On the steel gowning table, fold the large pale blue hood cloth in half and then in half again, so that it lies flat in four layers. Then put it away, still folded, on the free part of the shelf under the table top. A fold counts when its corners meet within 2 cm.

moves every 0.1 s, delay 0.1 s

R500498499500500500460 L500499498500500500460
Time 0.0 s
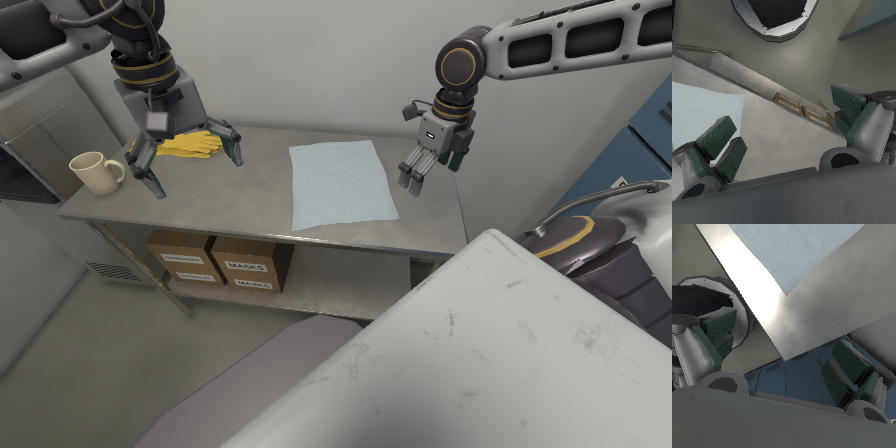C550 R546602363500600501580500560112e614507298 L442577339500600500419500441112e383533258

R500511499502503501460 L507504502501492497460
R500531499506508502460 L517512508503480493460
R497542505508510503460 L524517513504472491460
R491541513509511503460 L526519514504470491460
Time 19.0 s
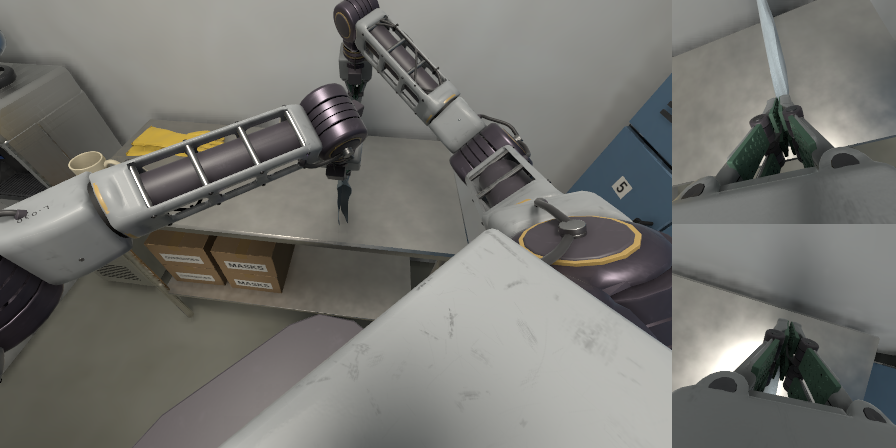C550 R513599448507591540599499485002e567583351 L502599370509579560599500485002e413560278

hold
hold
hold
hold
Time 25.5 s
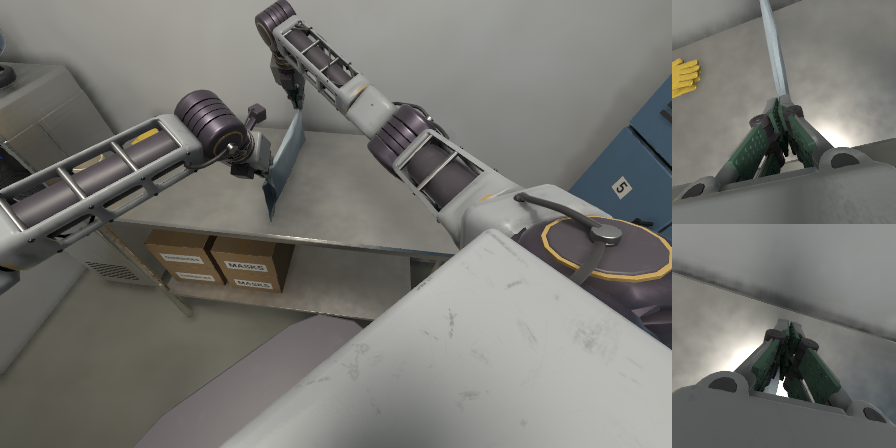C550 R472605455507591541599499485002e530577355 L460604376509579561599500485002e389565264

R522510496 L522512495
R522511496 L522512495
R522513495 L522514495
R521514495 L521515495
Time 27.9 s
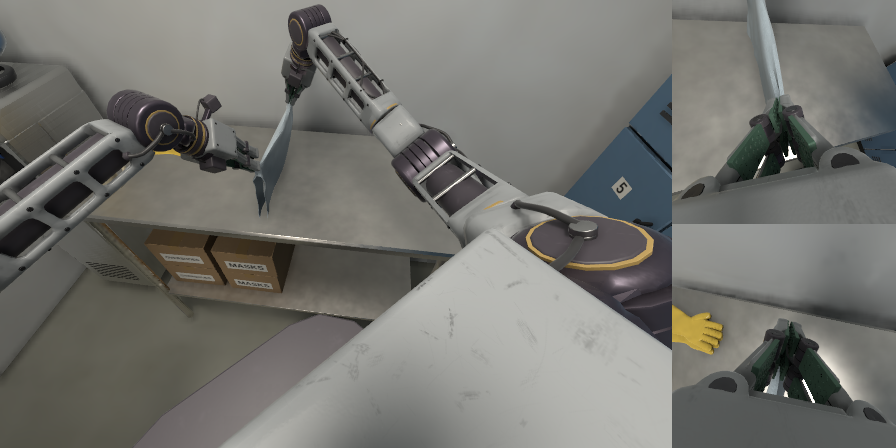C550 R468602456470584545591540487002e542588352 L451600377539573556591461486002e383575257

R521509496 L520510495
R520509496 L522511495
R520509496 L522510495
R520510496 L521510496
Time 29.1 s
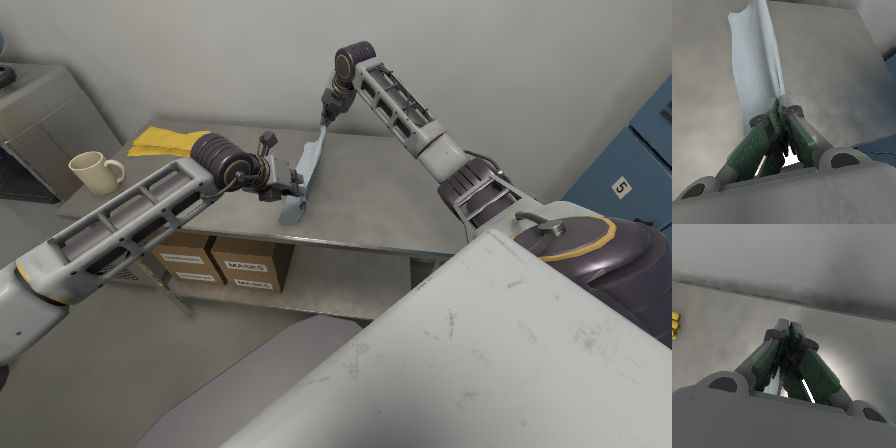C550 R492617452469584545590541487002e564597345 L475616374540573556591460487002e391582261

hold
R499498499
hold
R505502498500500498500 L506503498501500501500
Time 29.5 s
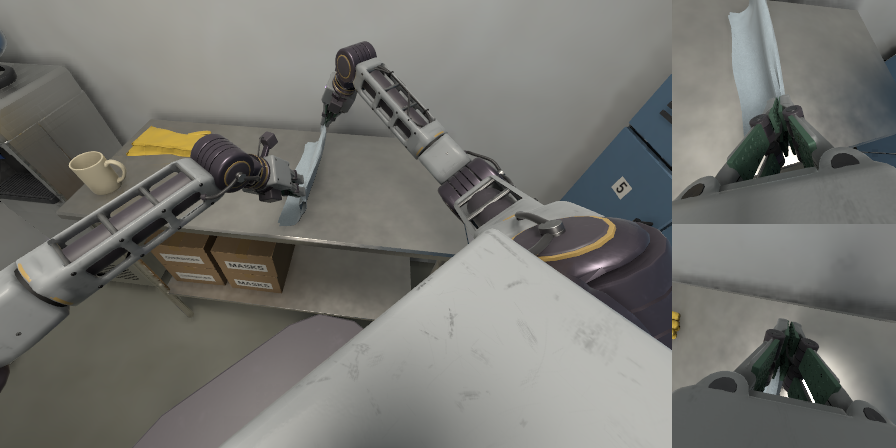C550 R492617452469584545590541487002e564597345 L475616374540573556591460487002e391582261

R512510497500500495500 L514511497501500504500
R516515496500500493500 L520516496501500507500
R518517496499500492500 L522517496502500508500
R518516496499500492500 L521516495502500507500
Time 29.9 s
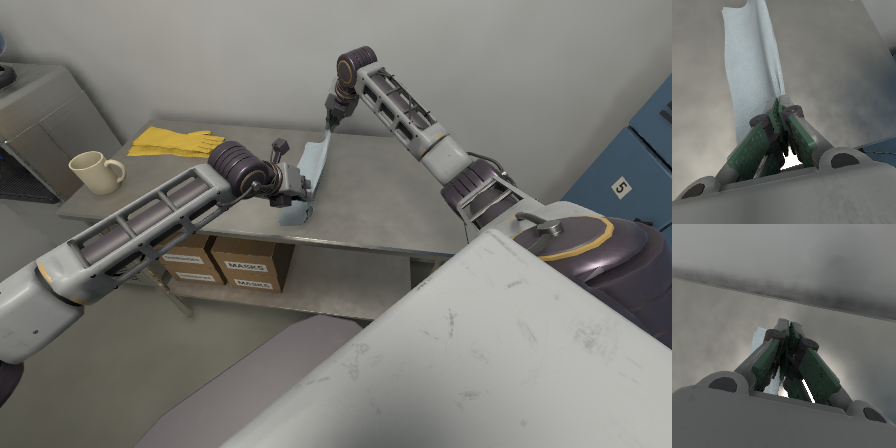C550 R496621451474586545593535487002e566598344 L480621373536574557593465486002e395583263

R516514497499500492500 L518515495501500507500
R514513496500500493500 L517514496501500507500
R515513496499500493500 L518513496501500507500
R514511497499500493500 L517511496501500506500
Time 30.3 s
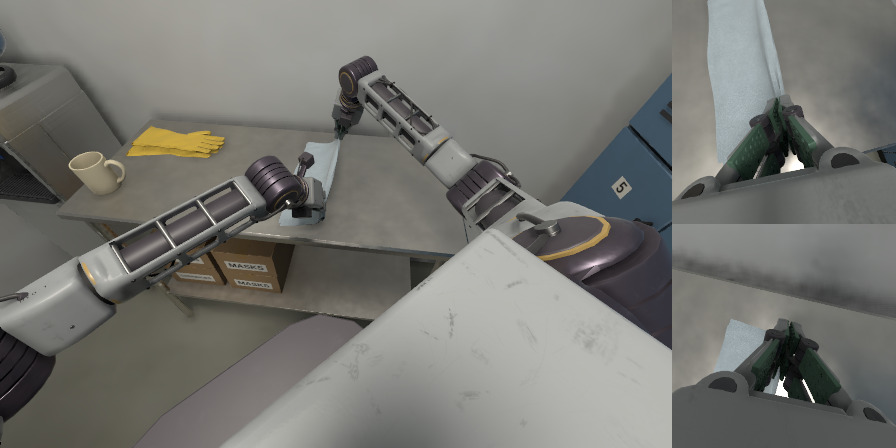C550 R503629450484589544596524486002e569598343 L489628372528576558596476486002e401584267

R512507498499500494500 L513508496501500506500
R509505497500501495500 L510505497501500505500
R509504497500501496500 L509504497501500504500
R506503497500500497500 L507503497500500503500
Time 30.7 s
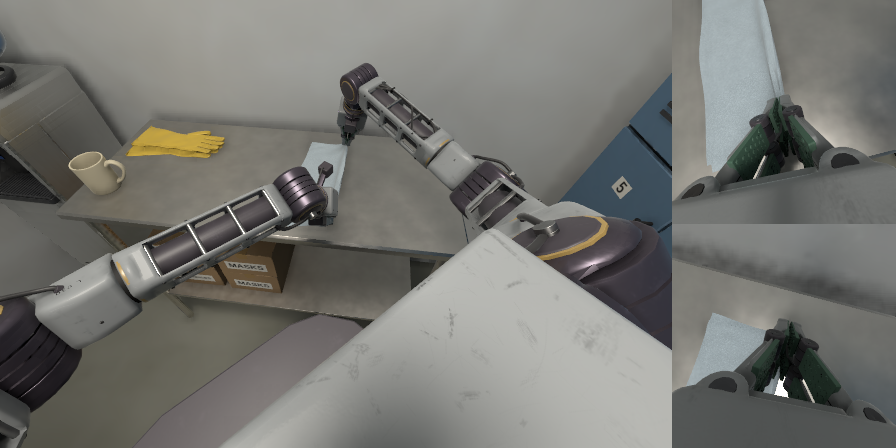C550 R508633450492590542598516485002e570598343 L495633371521578559598484485002e407584270

hold
R500499498500500499500
hold
hold
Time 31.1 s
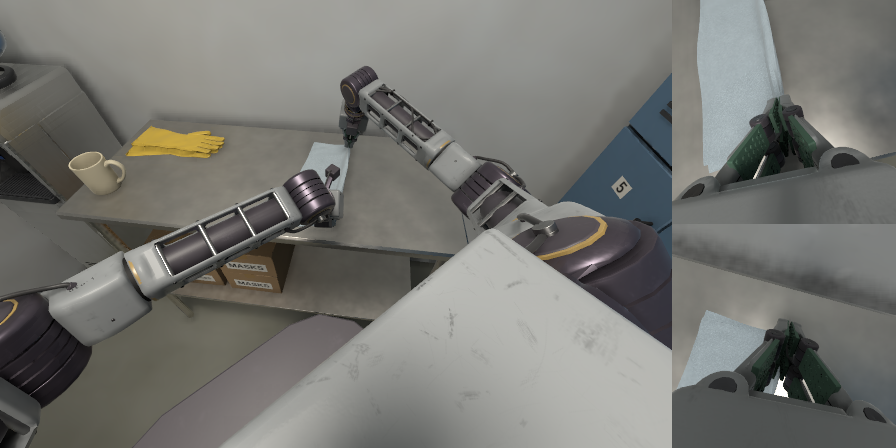C550 R510635449495590542598513485002e570598343 L496634371519578559598487485002e409584271

R500497499
R500497499500500500520 L501498499500500500520
hold
R500498499 L500498498
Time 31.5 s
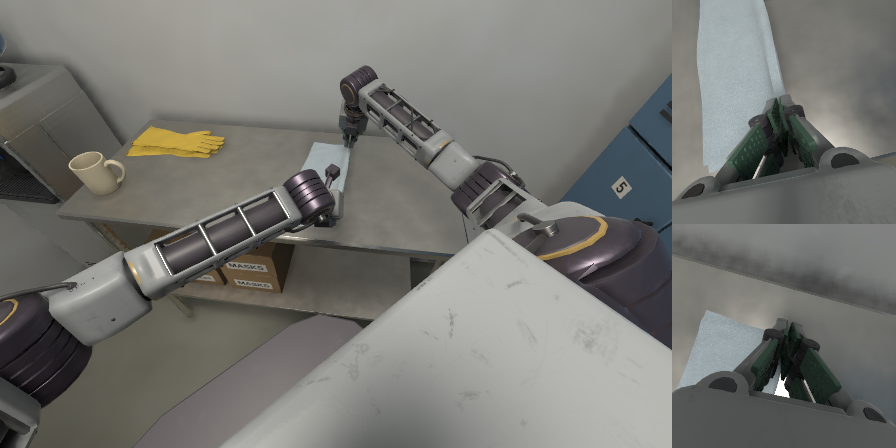C550 R510635449495591542598513485010e570598343 L497634371519578559598487485008e409584271

hold
hold
hold
R500482498 L498478495
R500468497500499500540 L493458491e488482501
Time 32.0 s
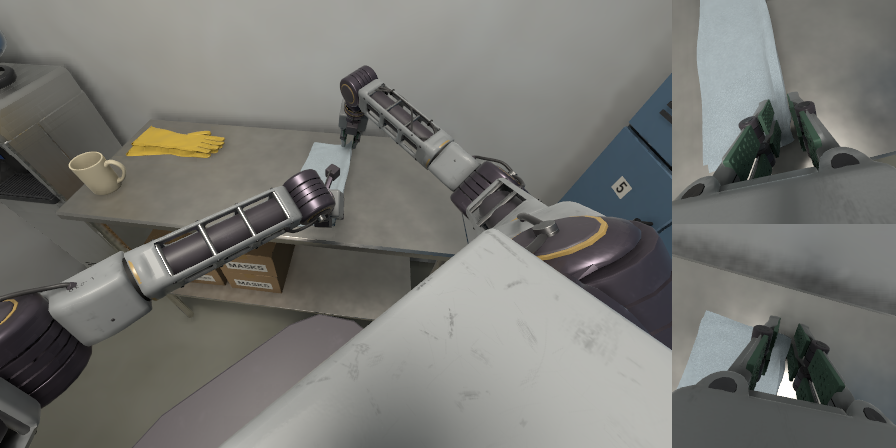C550 R510635449495591542598512485022e570598343 L497634371519578559598487485022e409584271

R498466492499494499500 L482453490498500501500e483476500
R495477486498489497500 L470460492495500502500
R493486484497484496500 L462464495493500502500
R493493483496480495500 L458466495493501503500
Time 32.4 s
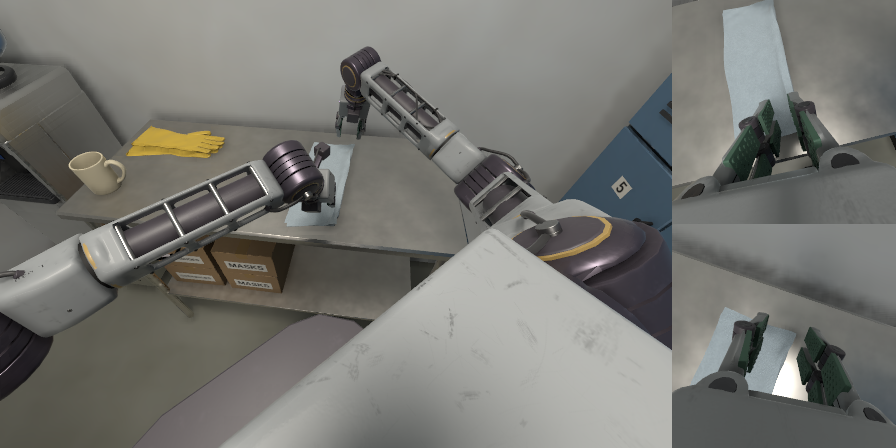C550 R509623447493591541599510494060e572594344 L489617368518580557598488486022e401575270

R492496481496478495500 L458468495493501503500
R492497479496478495500 L458468494493500503500
R492497479496478495500 L458467494493500503500
R492497479495479495500 L458467494493500502500
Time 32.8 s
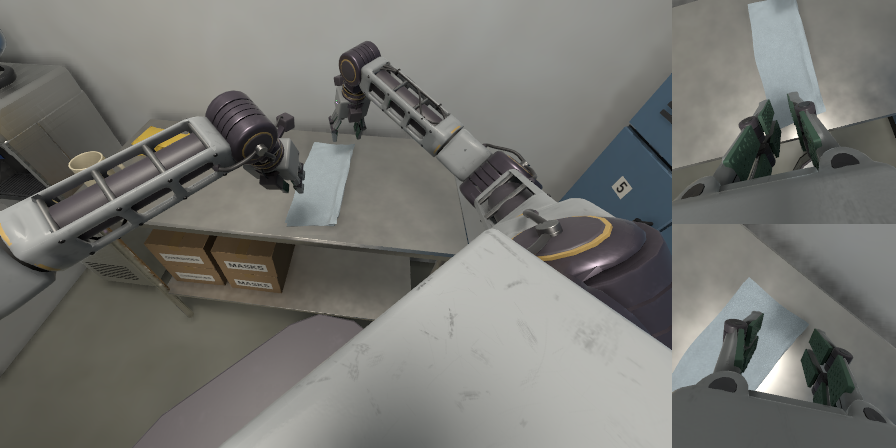C550 R505622439489594533597503524062e574593344 L472604366515586549599491486022e392567267

R492497479495479495500 L457468495493500502500
R492497479496478494500 L457468495493500503500
R492497480496478494500 L458468494493501503500
R492497479495478495500 L458468494493501503500
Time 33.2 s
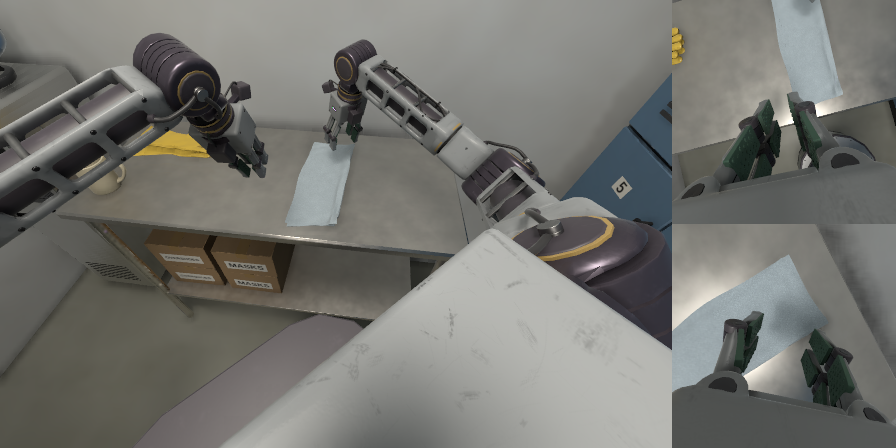C550 R502621431488597523584498554062e575592345 L454591365512591540599493486022e386559263

R492497479495479495500 L458468495493500503500
R492497479496479495500e495495504 L458468495493500503500
R492497479496478495500 L459468494493500503500
R493497480496478495500 L458467494493500503500
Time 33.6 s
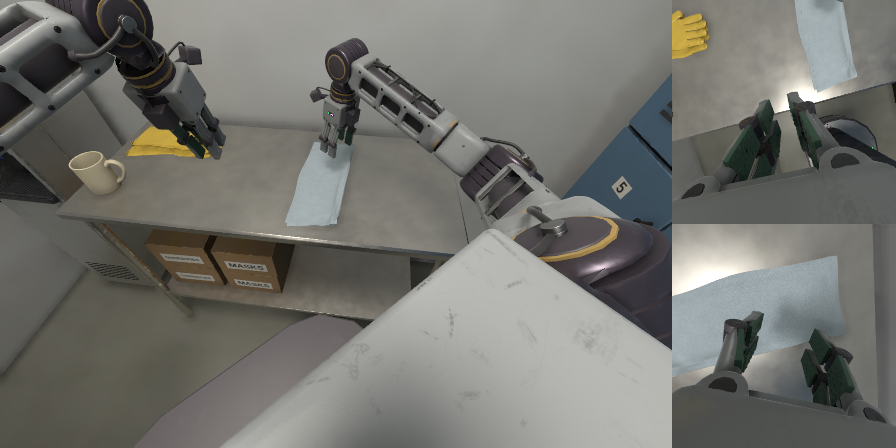C550 R498621422490599513562496578062e574590346 L436578363509595530599496486022e383551261

R492497479496479495500 L458467494494500503500
R492497479495479495500 L458468494494500503500
R492496479495478495500 L458468494493500503500
R493497481496480495500 L461470494494500503500
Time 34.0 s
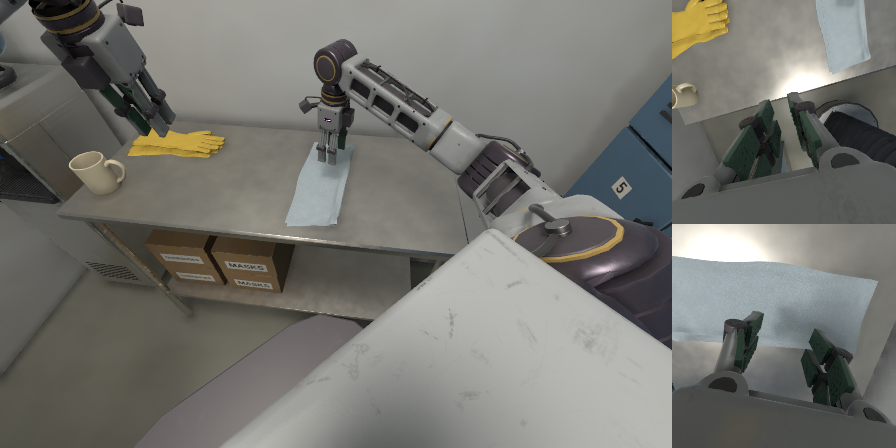C550 R495621414495600504533497594062e572589347 L418565361505598521599498486022e383543260

R496498487498488497500 L477481495496500502500
R498498494499495499500 L492493497
hold
hold
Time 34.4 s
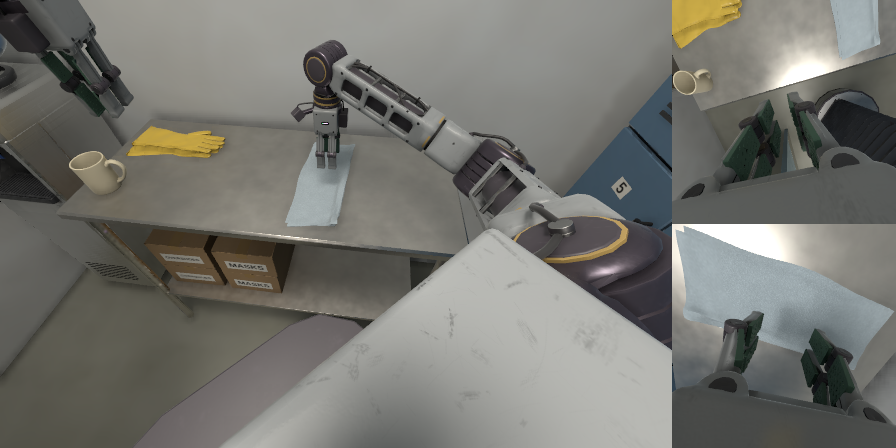C550 R493621409500600500514500599062e570589348 L408557360503599515599499485022e385537260

hold
L500498498
R497506500500501500500
R492521502500503499500
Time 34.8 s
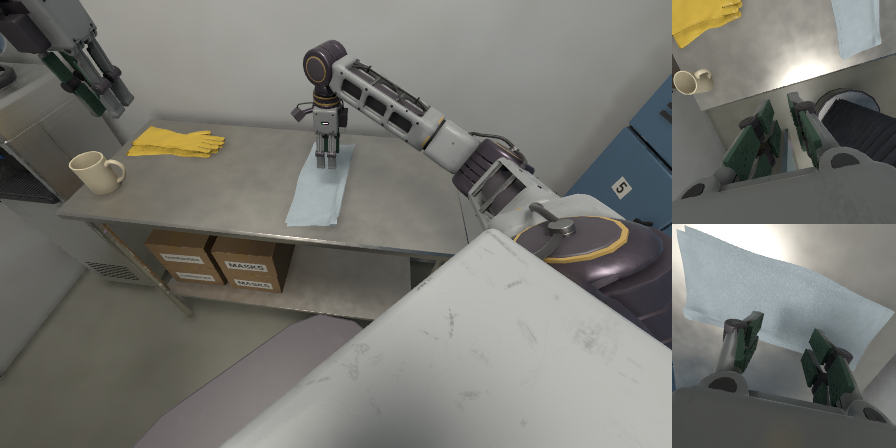C550 R493621409500600500514500599062e570589348 L408557360502599515599500485022e385537260

R490531503500503499500
R491530503501502500500
R495525501
R498521499
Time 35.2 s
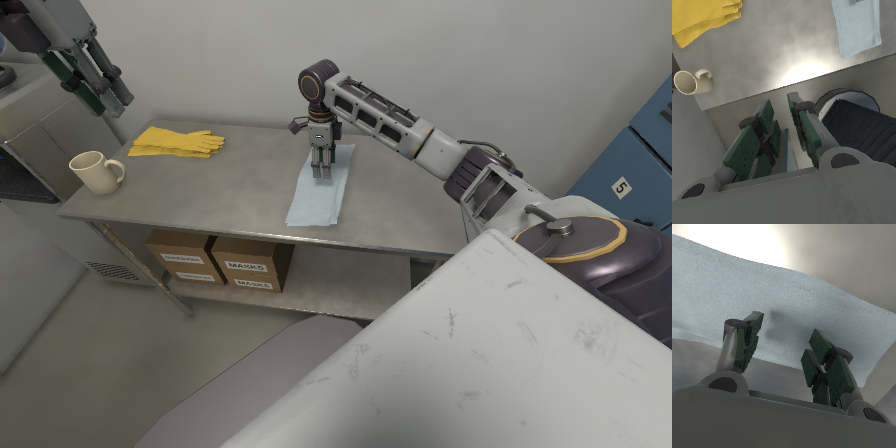C550 R489632410500600500517500598062e566592347 L408557360502599515599500485022e385537260

R500515498
R500506498
R500500499
hold
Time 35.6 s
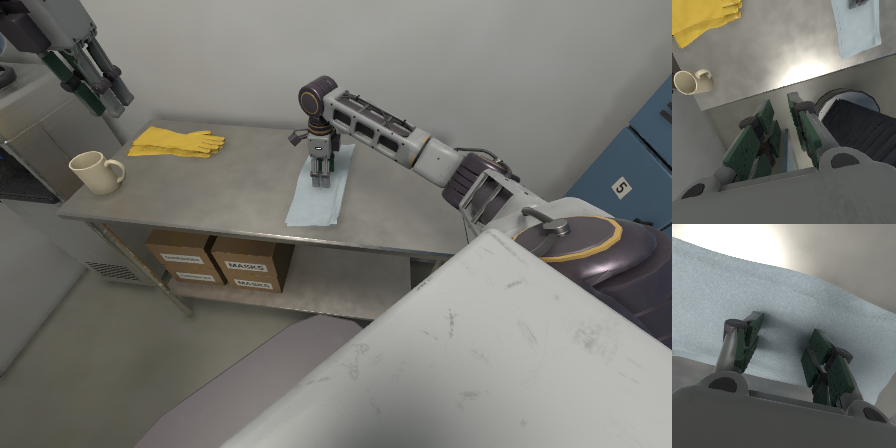C550 R489639411500600500518500598062e566595346 L408557360502599515599500485022e385537260

hold
R500498498
R500499497
R500501496
R500501497
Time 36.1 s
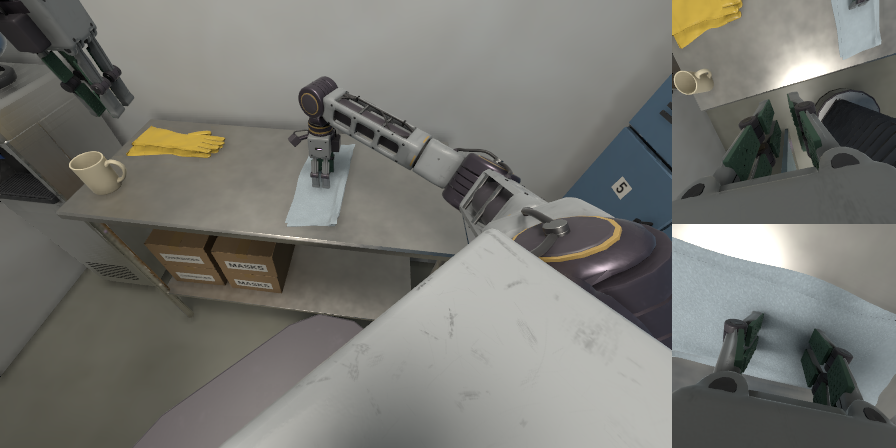C550 R489640410500600500518500598062e566595346 L408557360502599515599500485022e385537260

R500501498
R500502498
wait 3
R500501498
hold
